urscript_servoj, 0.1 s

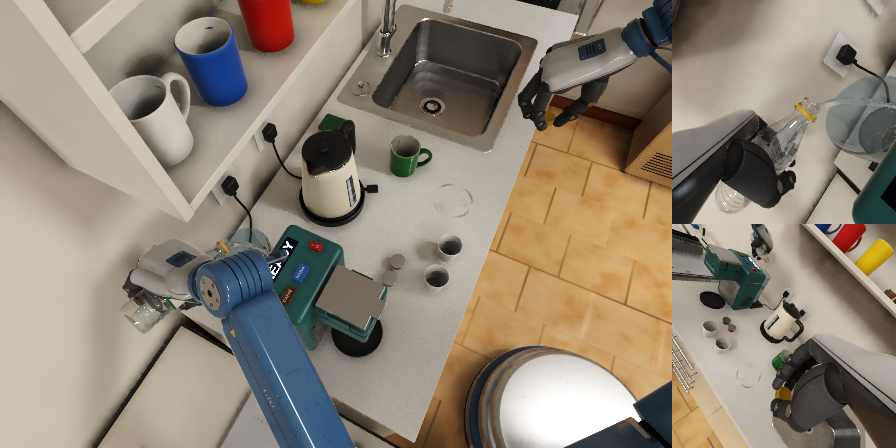R joints 114 22 -110 111 -92 40 -153, 621 129 297, 4 -3 -100, 42 91 -1, 17, tips 21 43 176, 33 76 177, 7 86 177, -15 61 80, -31 60 72. L joints -27 63 47 99 33 -69 12, 513 954 233, -6 44 -90, -86 -48 -18, 0, tips 22 -49 173, 32 -75 178, 6 -66 174, -17 -71 171, -38 -91 155. Torso joints 506. Camera 166 699 979, 47 -10 -88, -30 -95 -5
servoj([1.9840, 0.3851, -1.9172, 1.9329, -1.5989, 0.6934, -2.6694]) # right
rq_move(223) # right
set_thumb([0.021, 0.043, 0.176]) # right
set_index([0.033, 0.076, 0.177]) # right
set_middle([0.007, 0.086, 0.177]) # right
set_ring([-0.015, 0.061, 0.080]) # right
set_little([-0.031, 0.060, 0.072]) # right
servoj([-0.4706, 1.1054, 0.8151, 1.7213, 0.5739, -1.2014, 0.2150]) # left
rq_move(254) # left
set_thumb([0.022, -0.049, 0.173]) # left
set_index([0.032, -0.075, 0.178]) # left
set_middle([0.006, -0.066, 0.174]) # left
set_ring([-0.017, -0.071, 0.171]) # left
set_little([-0.038, -0.091, 0.155]) # left
set_torso([0.506])

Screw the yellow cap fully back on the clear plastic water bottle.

rq_move(251) # right
set_thumb([0.020, 0.072, 0.166]) # right
set_index([0.031, 0.068, 0.174]) # right
set_middle([0.007, 0.065, 0.166]) # right
set_ring([-0.015, 0.061, 0.079]) # right
set_little([-0.030, 0.059, 0.073]) # right
servoj([-0.4649, 1.1035, 0.8195, 1.7128, 0.5985, -1.2040, 0.2098]) # left
rq_move(255) # left
set_thumb([0.025, -0.075, 0.165]) # left
set_index([0.029, -0.057, 0.171]) # left
set_little([-0.039, -0.087, 0.154]) # left
